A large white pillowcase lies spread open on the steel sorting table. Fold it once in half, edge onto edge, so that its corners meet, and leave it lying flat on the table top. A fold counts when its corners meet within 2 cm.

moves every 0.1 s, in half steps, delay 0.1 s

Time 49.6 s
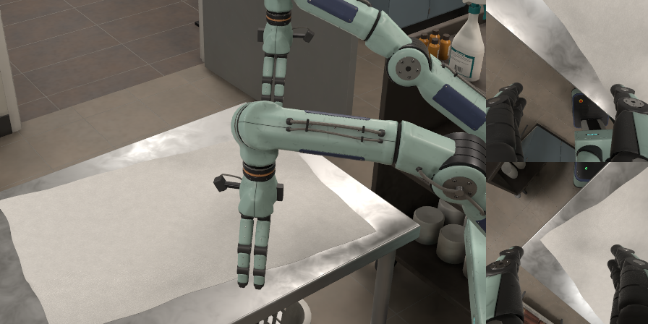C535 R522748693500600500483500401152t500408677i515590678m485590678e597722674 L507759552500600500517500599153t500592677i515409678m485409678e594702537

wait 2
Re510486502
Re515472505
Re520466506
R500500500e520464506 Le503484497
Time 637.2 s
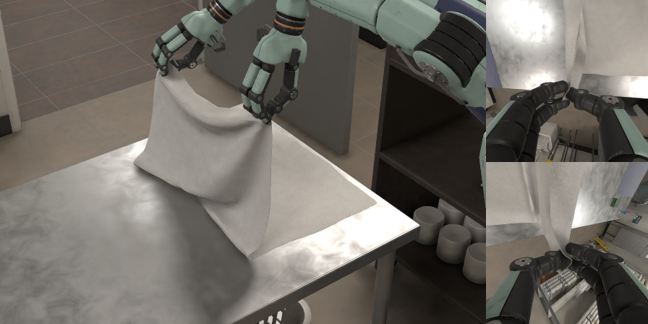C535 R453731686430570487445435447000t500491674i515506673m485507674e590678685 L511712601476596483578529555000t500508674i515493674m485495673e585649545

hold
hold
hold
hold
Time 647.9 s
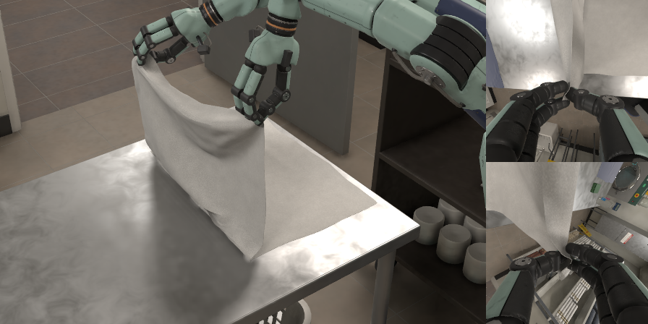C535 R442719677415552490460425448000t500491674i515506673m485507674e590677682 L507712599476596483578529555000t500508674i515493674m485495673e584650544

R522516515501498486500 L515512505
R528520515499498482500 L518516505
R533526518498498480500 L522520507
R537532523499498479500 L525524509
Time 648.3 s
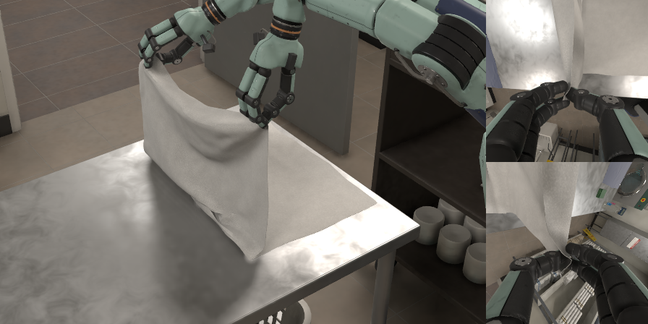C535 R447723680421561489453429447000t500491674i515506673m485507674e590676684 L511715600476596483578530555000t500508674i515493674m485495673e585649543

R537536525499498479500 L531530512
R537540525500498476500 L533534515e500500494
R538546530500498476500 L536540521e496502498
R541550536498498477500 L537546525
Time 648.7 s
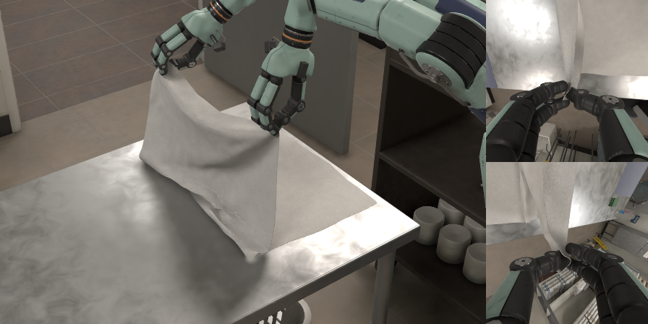C535 R454730685430571488445436447000t500491674i515506673m485507674e591677685 L516720602476595483578530555000t500508674i515493674m485495673e585648542

R544550536498498477500 L543548529
R547548533499498479500 L550550530
R550544533499498479500 L550554527499500501500
R551544535498498477500 L549558526
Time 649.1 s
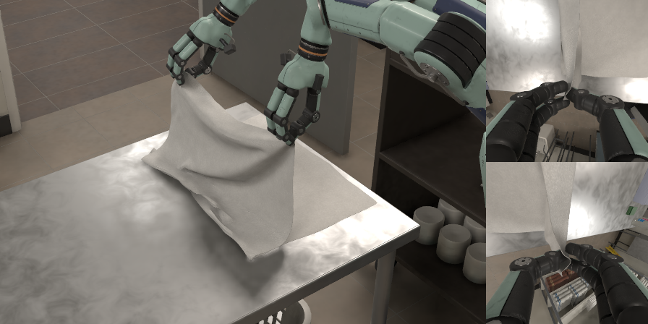C535 R465743693444582486435446447000t500491674i515506673m485507674e592679690 L527732609476595483578530555000t500508674i515493674m485495673e585648545

R550546536497498476500 L550560527499500501500
R548548534497498479500 L550560527497502503500
R545546531498496480500 L551556526
R548544532498496480500 L553552527500500503500
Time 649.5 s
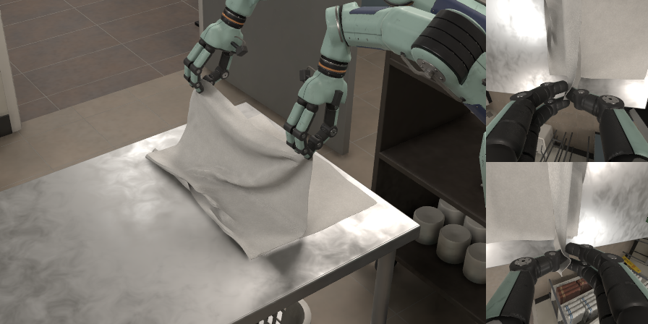C535 R476753700458589483428456447000t500491674i515506673m485507674e592683694 L537745614474595481578533554000t500508674i515493674m485495673e585649550

R546540529498498483500 L547548527
R543534529498500486500 L541546527499500501500
R543530529499500490500 L537542525
R540528526499498493500 L536538524
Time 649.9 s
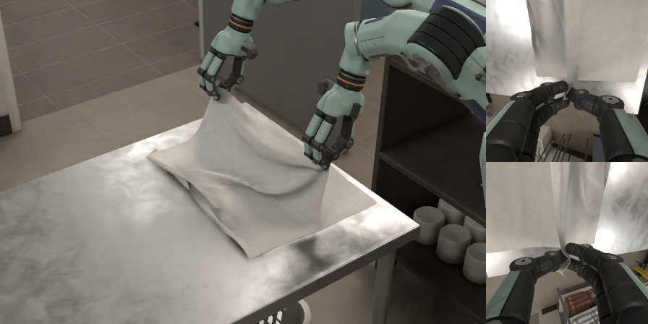C535 R485761706468593481424463446000t500491674i515506673m485507674e594684698 L547755620472594480577534554000t500508674i515493674m485495673e584651557

R536524524500498494500 L535532520
R530520521 L529528514
R525514518500500497500 L522524512e494512514
R518510513 L518518511
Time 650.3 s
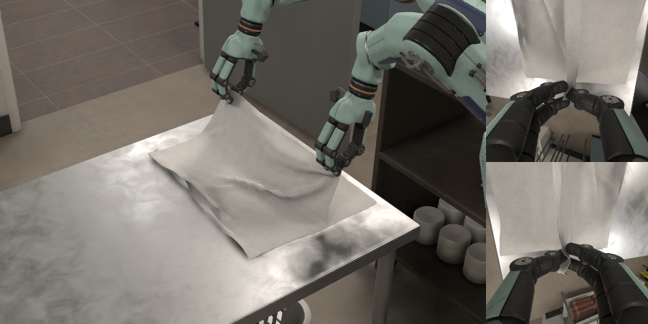C535 R493766711471594481424465446000t500491674i515506673m485507674e597682702 L553762624472594480577534554000t500508674i515493674m485495673e583653562

R507506507500500497500 L511508506
L504502502
hold
L499500499
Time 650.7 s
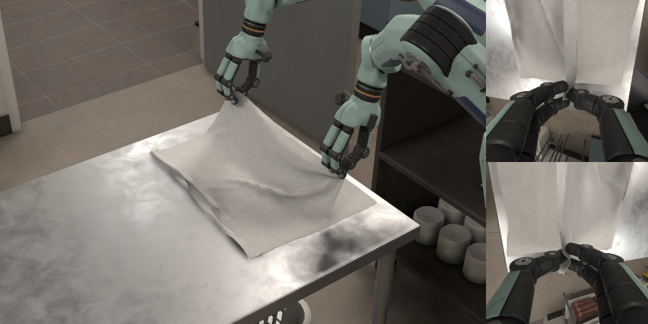C535 R494767713472594481423466446000t500491674i515506673m485507674e597682702 L555764625472594480577534554000t500508674i515493674m485495673e583654563

hold
hold
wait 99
R503490500 L500492500
R506480503 L501486501
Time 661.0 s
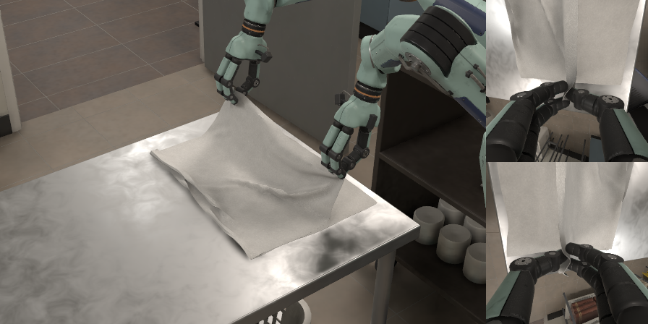C535 R494767713472594481423466446000t500491674i515506673m485507674e597682702 L555764625472594480577534554000t500508674i515493674m485495673e583654562

R510468505 L501478501
R511462506 L500474503
R513458505499500501500 L501468504
R513458502 L504466504
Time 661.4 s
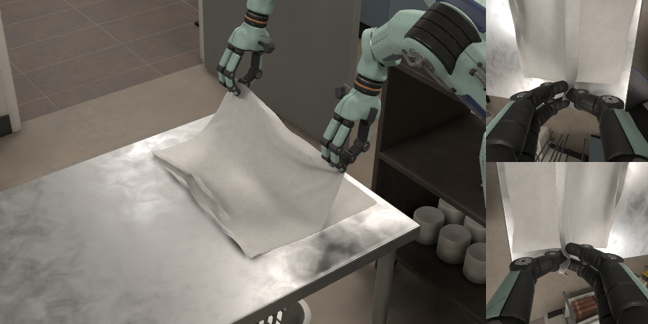C535 R496759714472594481423466446000t500491674i515506673m485507674e600677703 L555758626472594480577534554000t500508674i515493674m485495673e585651561

R511456503 L506466503
R508456503 L503466503501500501500
R506462503 L501468501
R504468502 L500472500
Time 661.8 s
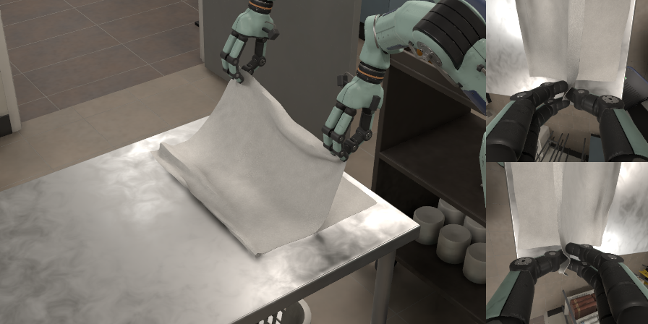C535 R498750714471594480423465446000t500491674i515506673m485507674e603672703 L556751626472594481577534554000t500508674i515493674m485495673e588648560

R504472502 L501474499
R504476502 L500474497
R503478500 L500478497
R501480501 L499482499
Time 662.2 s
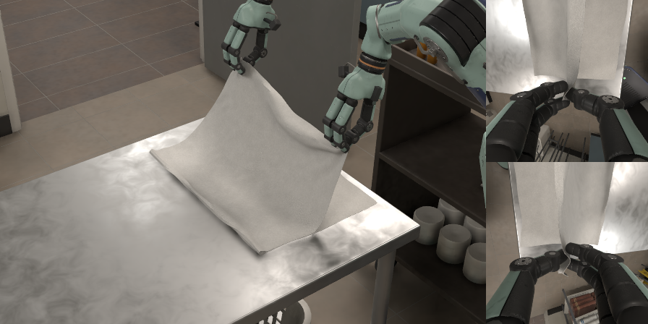C535 R499745715472594480423465446000t500491674i515506673m485507674e603670702 L556746626472594481577534554000t500508674i515493674m485495673e590646558

R501484501 L499484499
R501490501 L497486497
R501494499
hold
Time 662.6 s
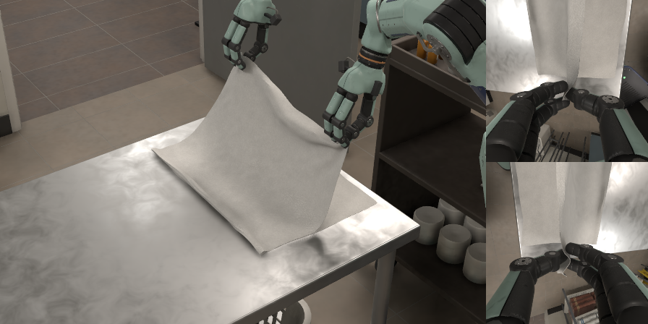C535 R499742715472594480423465446000t500491674i515506673m485507674e604670702 L556743626472594481577534554000t500508674i515493674m485495673e591645558

hold
hold
hold
hold
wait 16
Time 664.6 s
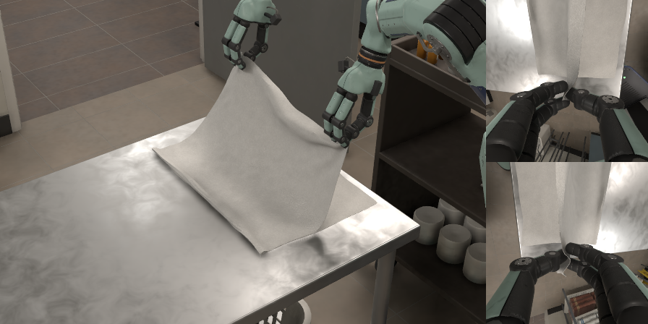C535 R499742715472594480423465446000t500491674i515506673m485507674e604670702 L556743626472594481577534554000t500508674i515493674m485495673e591645558

hold
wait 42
R488490492500502503500 L488490492
R475480482501502507500 L472478485
R462472470502502511500 L458466476500500497500
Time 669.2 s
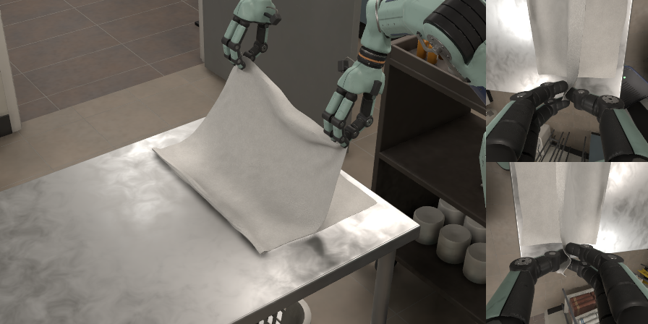C535 R499742715471594480423465446000t500491674i515506673m485507674e603670701 L555742625472594481577534554000t500508674i515493674m485495673e591645557

R451464461502502514500 L452458468502500496500
R441460457502502517500 L441450462
R434458452503502521500 L434446458501500499500e493500460
R434458452503504521500 L431444452502500496500
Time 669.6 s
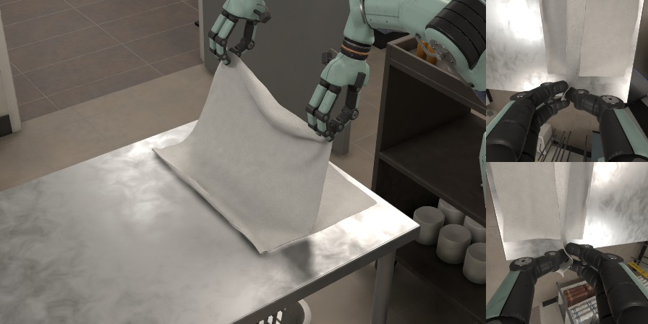C535 R486733706460590482427457447000t500491674i515506673m485507674e600669695 L543732618473595482578532554000t500508674i515493674m485495673e590644549

R434456455503504521500 L431444449
R431460455503502524500 L431450452
R431464452502502526500 L432456456500500500500
R435474451500504527500 L434462455
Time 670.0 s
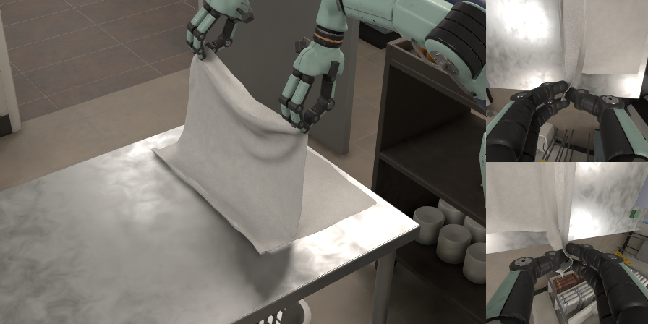C535 R472725696446583486434447447000t500491674i515506673m485507674e596670689 L528721608476595483578530555000t500508674i515493674m485495673e589645543

R438478454502504528500 L433466451
R437478452502502528500 L434472452500500500500
R434480452502502528500 L435478454
R435484454502502528500 L435480456
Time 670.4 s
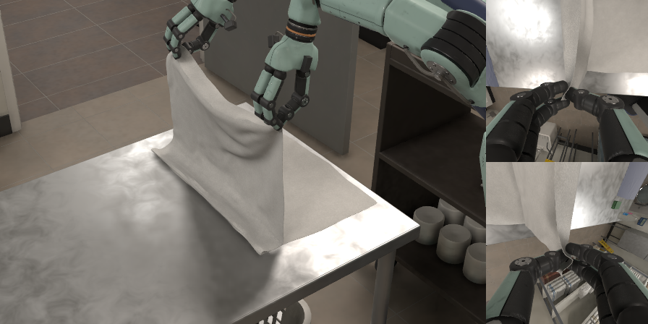C535 R458719686431571487444436448000t500491674i515506673m485507674e593671685 L514714598476596483579529555000t500508674i515493674m485495673e585648540

R442488455500502530500 L438482459
R448494458500504530500 L443488462
R448502461502504528500 L446494465
R448510461500502527500 L448500464
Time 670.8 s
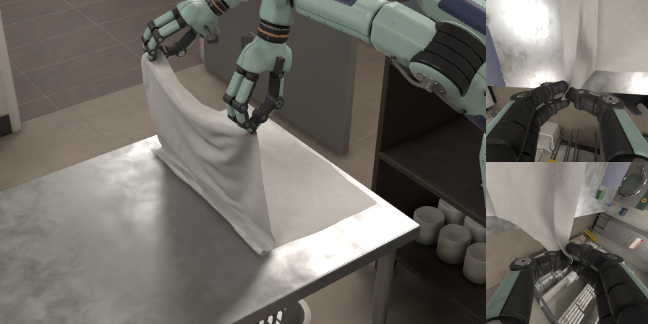C535 R445717677418556490456426448000t500491674i515506673m485507674e590674680 L501711590477596483579529555000t500508674i515493674m485495673e581652541

R452520463502502526500 L449504463
R459522467500502524500 L456508467
R464524470501502521500 L463510472
R474526478501502516500 L472516479
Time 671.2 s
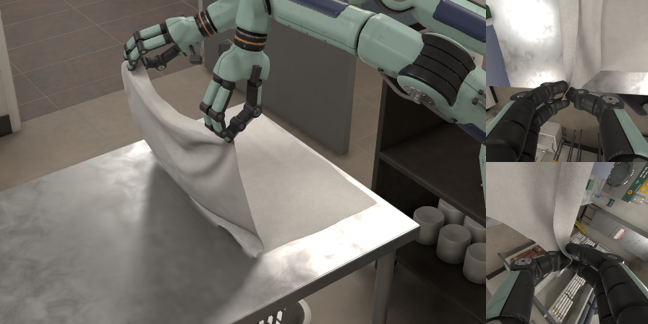C535 R435720669409541491469420448000t500491674i515506673m485507674e586681676 L491712582476596483579529555000t500508674i515493674m485495673e577658541

R484528485 L481520485
R495528494 L492522491
R500526500500500497500 L500522497
R503522503 L500520500
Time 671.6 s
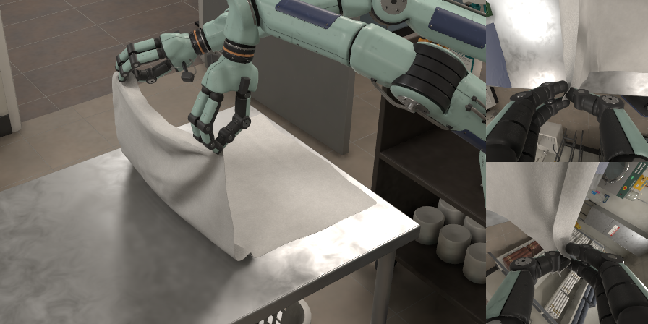C535 R432726667408537492472419448000t500491674i515506673m485507674e584685674 L487717579476596483578529555000t500508674i515493674m485495673e575659539

R503514503500500497500 L499514499
R501508501
hold
hold
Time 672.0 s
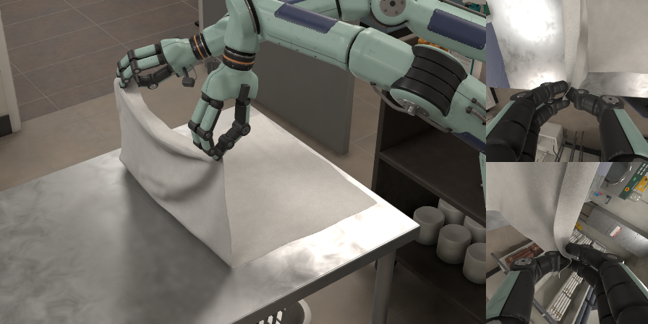C535 R432729667408539492471420448000t500491674i515506673m485507674e583686674 L487719579476596483578530555000t500508674i515493674m485495673e575660539

hold
hold
hold
hold
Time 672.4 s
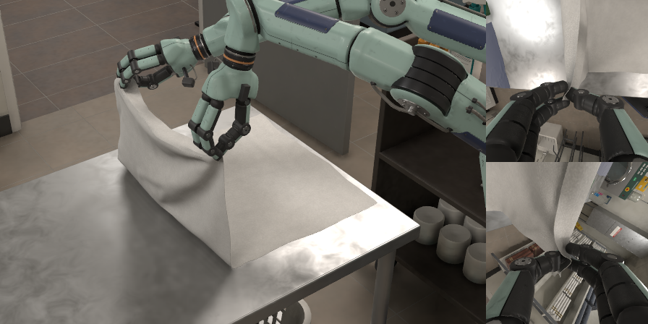C535 R432729667408539492470420448000t500491674i515506673m485507674e583686674 L487719579476596483578530555000t500508674i515493674m485495673e575660539

hold
hold
hold
hold
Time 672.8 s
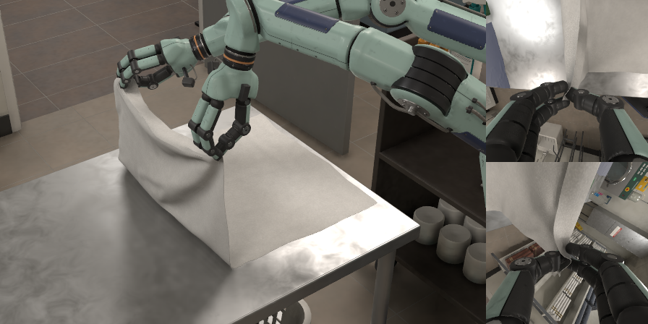C535 R432729667408539492470420448000t500491674i515506673m485507674e583686674 L487719579476596483578530555000t500508674i515493674m485495673e575660539

hold
hold
hold
hold
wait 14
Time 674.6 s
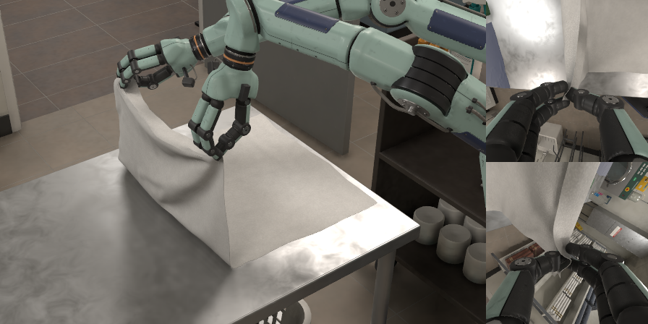C535 R432729667408539492470420448000t500491674i515506673m485507674e583686674 L487719579476596483578530555000t500508674i515493674m485495673e575660539

hold
hold
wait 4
R507500505499498496500 L510502505
R515502510500498492500 L518506511
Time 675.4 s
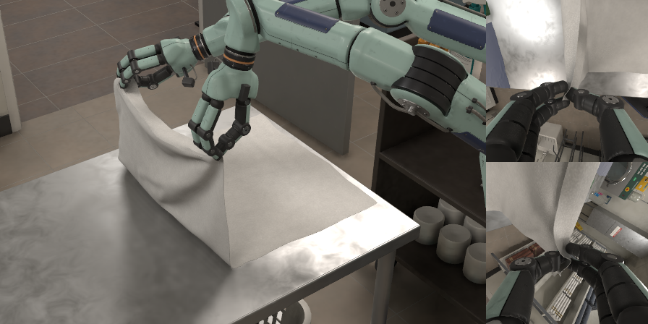C535 R432729667409540491470420448000t500491674i515506673m485507674e584686675 L488720580476596483578530555000t500508674i515493674m485495673e576659539

R522500518501498486500 L526506517
R526502519501498483500 L532504522
R533506524499498479500 L537506525
R539508527498498477500 L540508528
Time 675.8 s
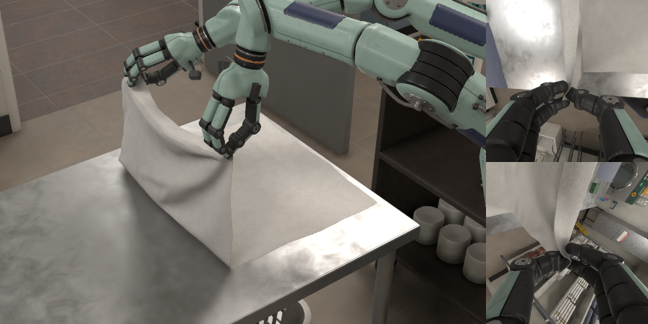C535 R437730671413549490463423448000t500491674i515506673m485507674e585683677 L493721583476595483578530555000t500508674i515493674m485495673e577657538

R540508528498498477500 L541512530
R539512524500496476500 L541514533
R537514525501496477500 L544522533
R537518528501498477500 L544526530
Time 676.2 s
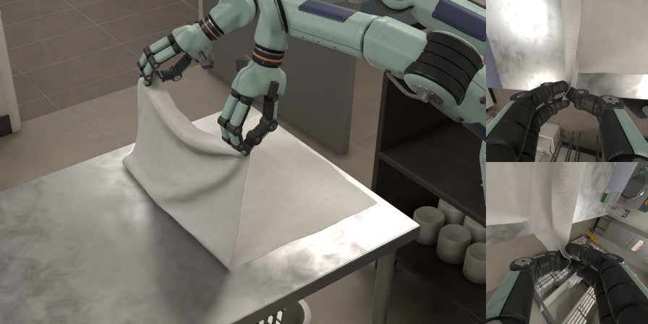C535 R447733677424564488451431447000t500491674i515506673m485507674e588680682 L503724591476595483578530555000t500508674i515493674m485495673e581653538

R536520532499500479500 L544530530
R536522532499498479500 L544532530
R536524532499498479500 L543532529
R537524531498498480500 L543528529
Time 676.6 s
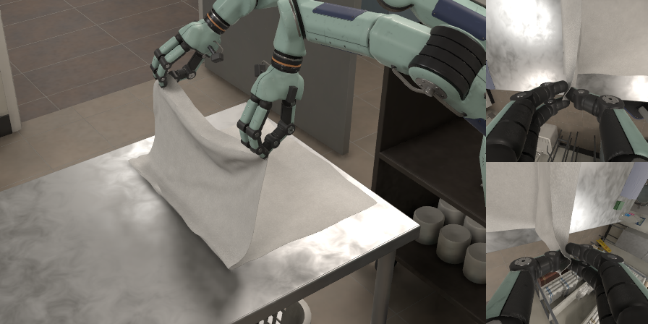C535 R455738684434574487441439447000t500491674i515506673m485507674e589680684 L512731597476595483578530555000t500508674i515493674m485495673e582651539

R538522530499498482500 L543526529e501500504
R538520530499498484500 L541526530
R537518528499500484500 L539528527
R537518528501500486500 L539526524
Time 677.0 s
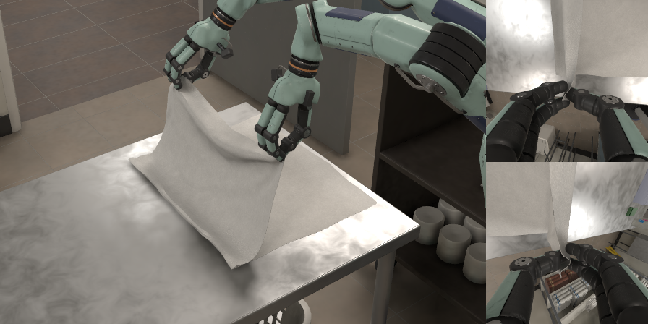C535 R463742690444581486435446447000t500491674i515506673m485507674e590680687 L521737603476595483578530555000t500508674i515493674m485495673e583651541

R534516525499498487500 L536522521
R529514522500498489500 L532520520
R522510518500500492500 L523516516
R517508512499500493500 L517512512
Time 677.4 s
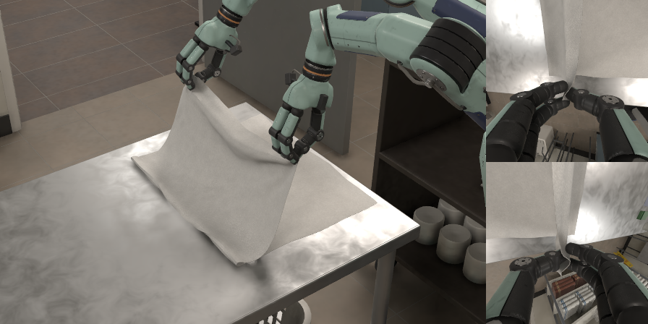C535 R469745694450585486432450446000t500491674i515506673m485507674e591680689 L527741607476595483578530555000t500508674i515493674m485495673e583650542

R510504507 L510506507
R503502503500500497500
hold
R500500497
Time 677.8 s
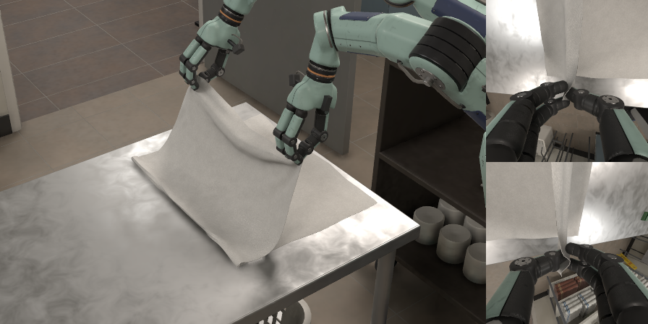C535 R470746696452586485430452447000t500491674i515506673m485507674e591680690 L529742608476595483578530555000t500508674i515493674m485495673e583650544

hold
hold
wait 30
R504500502 L503500500
R508500503500500497500 L506502503
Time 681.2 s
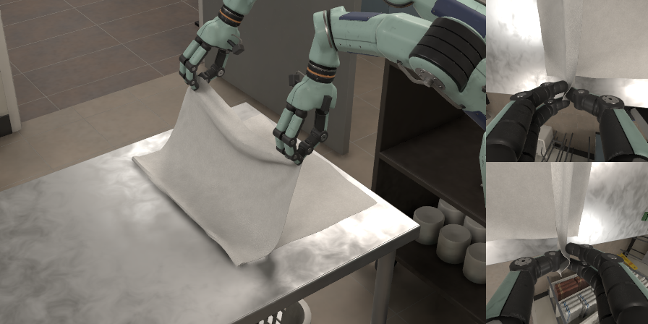C535 R470746696452587485430452447000t500491674i515506673m485507674e591680690 L529742608476596483578530555000t500508674i515493674m485495673e583650544

R514500506 L511502506
R515500510500498494500 L512504508
R518500513500498494500 L512504508
R518502513499500493500 L514504509
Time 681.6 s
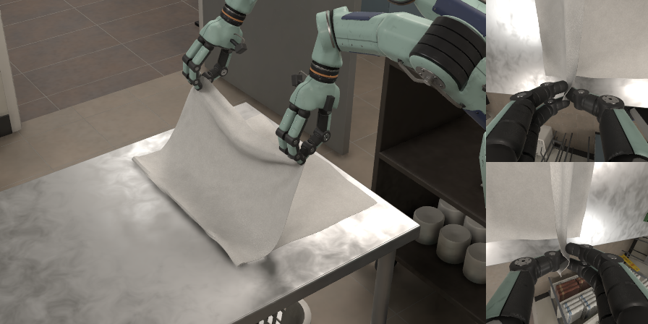C535 R473747697454588485429454446000t500491674i515506673m485507674e592679691 L531743609476596483578530555000t500508674i515493674m485495673e584650544

R521500514499500493500 L515504510
R521498514499498493500 L517502512
R521498514502498493500 L518504511
R518500513502500493500 L518504511
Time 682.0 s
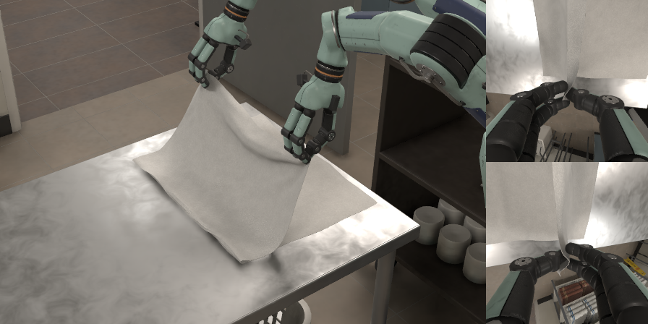C535 R478747700459590484428457446000t500491674i515506673m485507674e593679692 L534744612476595483578530555000t500508674i515493674m485495673e584649546

R517500509499500493500 L515504508503498500500
R515502508499500493500 L512502508
R514502506 L510502507500500500500
R510500505500498497500 L508502506
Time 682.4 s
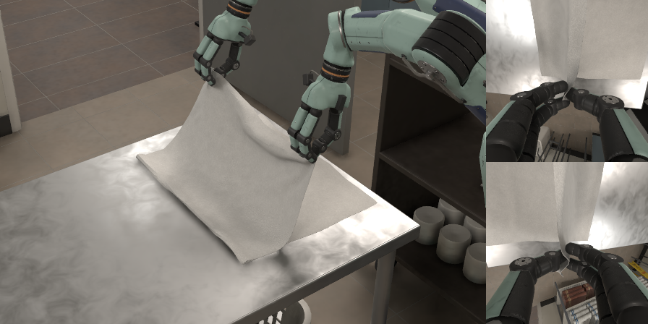C535 R481747702463591484426460446000t500491674i515506673m485507674e593679693 L537744613476596484578529556000t500508674i515493674m485495673e585649546

R507500505
hold
hold
hold
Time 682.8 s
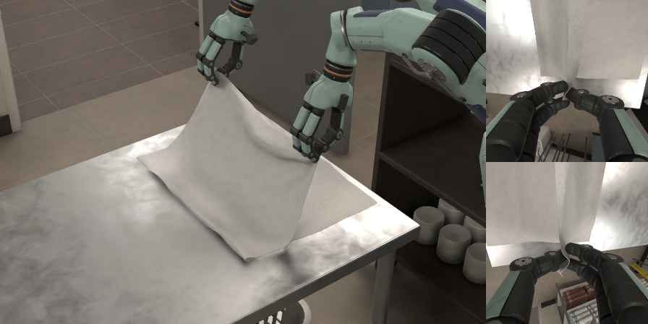C535 R482747703464592484426461445000t500491674i515506673m485507674e594678693 L538745614476596483578529555000t500508674i515493674m485495673e585649547

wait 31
R504498502 L501500501
R507498505500500497500 L503500503
R510498507 L504502504
R511500509500500497500 L504504504
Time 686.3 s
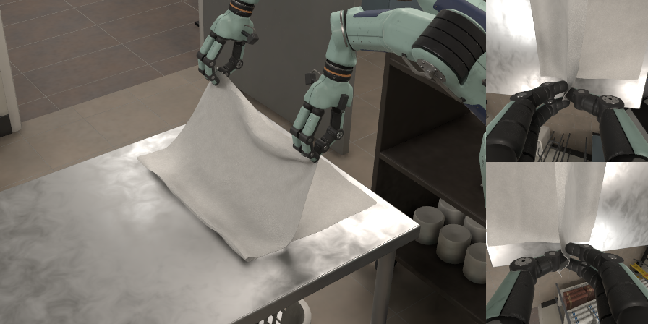C535 R483747703465592484425462445000t500491674i515506673m485507674e594678693 L538745614476596483578529555000t500508674i515493674m485495673e585649547

R512500510500502494500 L506506503
R515500510500500494500 L506504503
R517502512500500494500 L504504504
R518500513500500494500 L504502504
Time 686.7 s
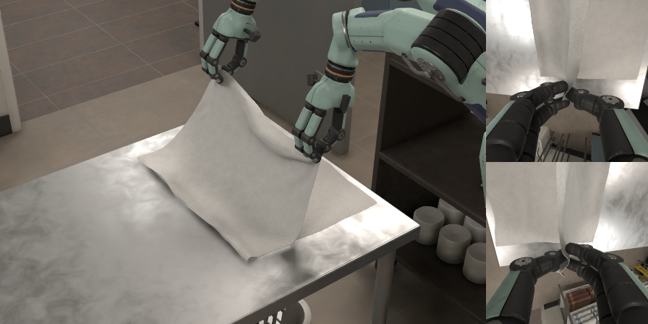C535 R486747705468593484424464445000t500491674i515506673m485507674e594678694 L539746615476596483578529555000t500508674i515493674m485495673e585649548

R514500512499500496500 L504502504
R511500509499500496500 L503502503
R510500507 L503502503
R508500506500500497500 L503500503
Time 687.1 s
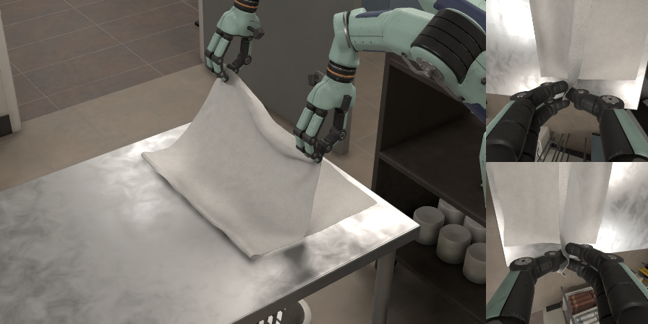C535 R489747708471594484423467446000t500491674i515506673m485507674e595678695 L540747616476596483578529555000t500508674i515493674m485495673e585649549

L503500503
hold
hold
hold
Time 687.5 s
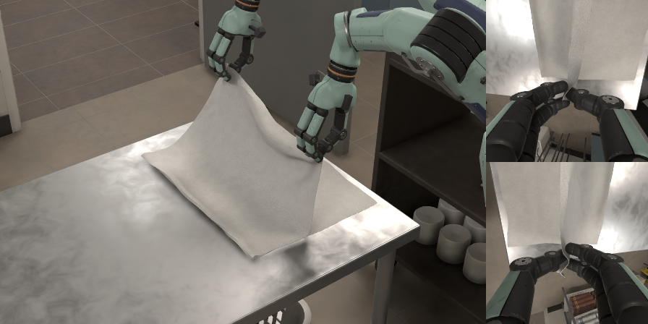C535 R490747709472595484423468446000t500491674i515506673m485507674e595678695 L540747617476596483578529555000t500508674i515493674m485495673e585649549

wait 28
R504500499 L501500499
R506500497 L503502497
R509498497 L506504497
R512500495 L506504497
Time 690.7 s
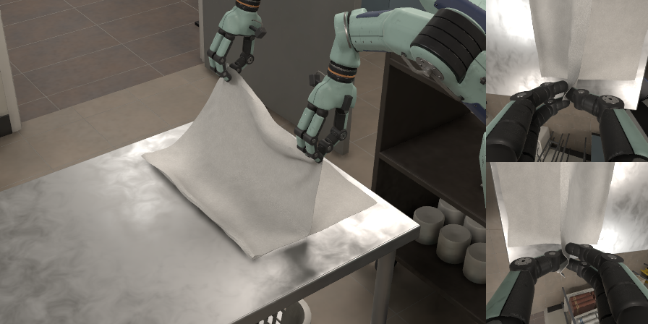C535 R491747708472595484423467446000t500491674i515506673m485507674e596676696 L541747616476596483578529555000t500508674i515493674m485495673e585649549

R514500498 L504504496
R517500498 L506504495
R517498498 L507504496
R517498495 L509504497
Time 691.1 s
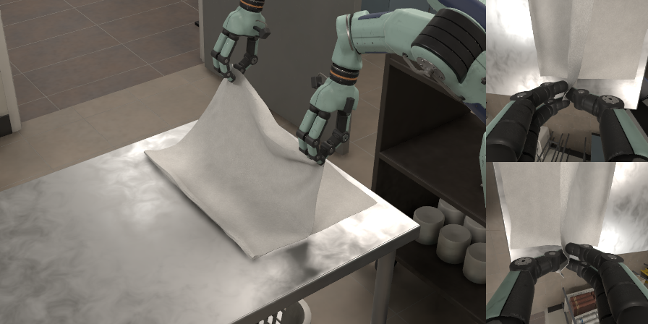C535 R494748708472595483423467446000t500491674i515506673m485507674e599672697 L542748616476596483578529555000t500508674i515493674m485495673e585649549

R516500496 L507504496
R513500499 L507504496
R510500499 L504504496
R507502499 L503504497
